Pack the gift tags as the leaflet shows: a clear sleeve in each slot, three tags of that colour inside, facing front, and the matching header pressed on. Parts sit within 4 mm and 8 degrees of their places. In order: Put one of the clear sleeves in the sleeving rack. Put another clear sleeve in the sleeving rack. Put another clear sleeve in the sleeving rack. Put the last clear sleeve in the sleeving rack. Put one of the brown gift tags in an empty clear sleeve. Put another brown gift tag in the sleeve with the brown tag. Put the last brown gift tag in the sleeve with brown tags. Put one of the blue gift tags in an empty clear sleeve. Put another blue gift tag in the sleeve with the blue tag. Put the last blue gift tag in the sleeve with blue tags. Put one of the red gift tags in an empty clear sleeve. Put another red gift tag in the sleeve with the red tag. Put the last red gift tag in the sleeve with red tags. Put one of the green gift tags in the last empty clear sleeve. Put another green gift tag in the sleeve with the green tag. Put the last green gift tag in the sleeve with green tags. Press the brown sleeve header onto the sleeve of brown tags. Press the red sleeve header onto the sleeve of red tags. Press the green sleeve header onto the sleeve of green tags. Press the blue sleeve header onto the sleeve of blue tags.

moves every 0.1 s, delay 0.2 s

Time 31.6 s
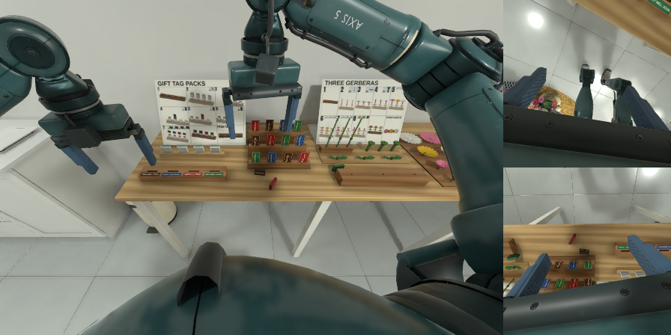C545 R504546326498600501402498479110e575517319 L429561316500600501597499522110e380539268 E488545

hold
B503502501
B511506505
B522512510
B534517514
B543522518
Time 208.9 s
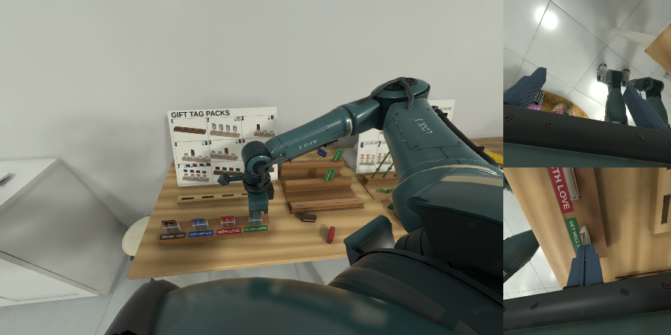C542 R503609321501600498491502600000e573529333 L378577255500600501588499548110e373536181 E472542

hold
hold
hold
hold
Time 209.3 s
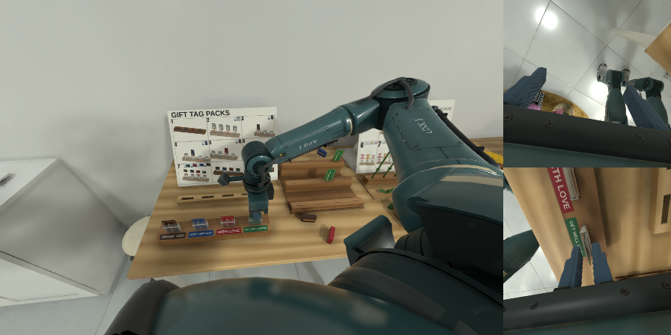C542 R503609321501600498491502600015e572529333 L378577255500600501588499548110e373536181 E472542

R500494500e500494499
R500487500e502491499
R500483500e504491498
R501485500e504493498
R501492500e503497499
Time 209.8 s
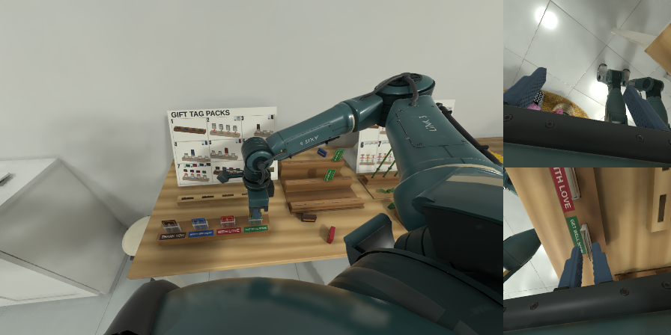C542 R503606321501600498491502600015e573528332 L378578255500600501588499548110e373536181 E472542

R500496500e501498500
Re500499500
hold
hold
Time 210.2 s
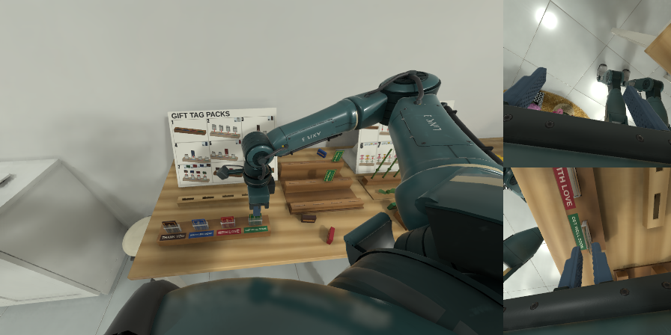C542 R503603321501600498491502600015e574527332 L378578255500600501588499548110e373536181 E472542

R512497507500500500504
R524495515
R532495520
R533496522501500500500
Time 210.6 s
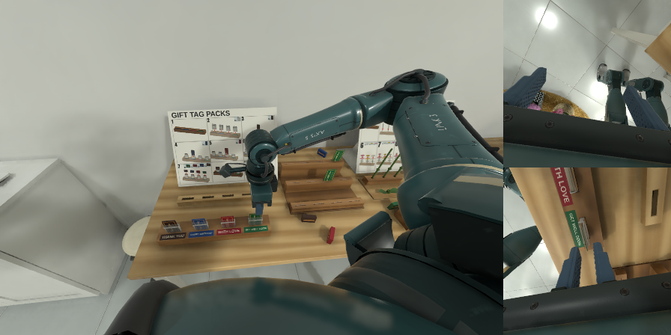C542 R507602323501600498491502600019e576526331 L378578255500600501588499548110e373536181 E472542

R534497522502500500500
R535497521502500500500
R535497521502500500500
R535497522
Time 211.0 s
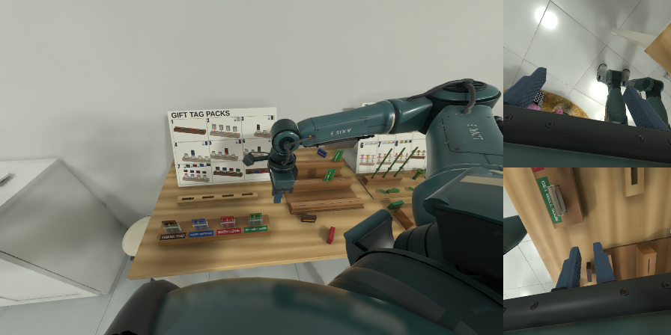C542 R521600331501600500491500600019e591528323 L378578255500600501588499548110e373536181 E472542

R539498524501500500500
R544499527
R546500529
R547500530
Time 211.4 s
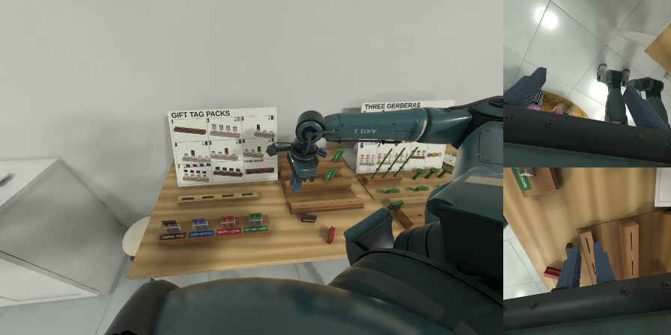C542 R537599341500600502491498600019e604532313 L378578255500600501588499548110e373536181 E472542

R546500530
R547499529
R547499528
R545499526
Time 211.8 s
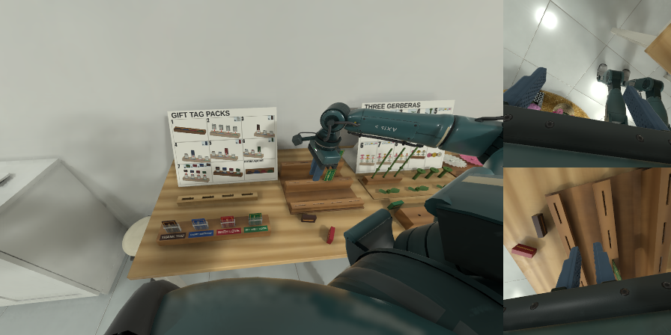C542 R556599354500600501491499600019e611535304 L378578255500600501588499548110e373536181 E472542

R531501518
R518503511
R511504507
R510505506
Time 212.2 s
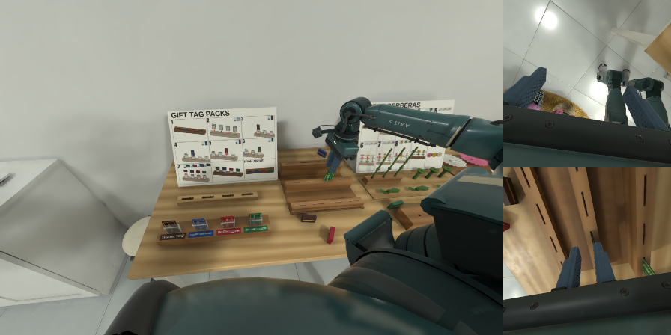C542 R572599363500600501491499600019e614536300 L378578255500600501588499548110e373536181 E472542

R507503504
hold
hold
hold
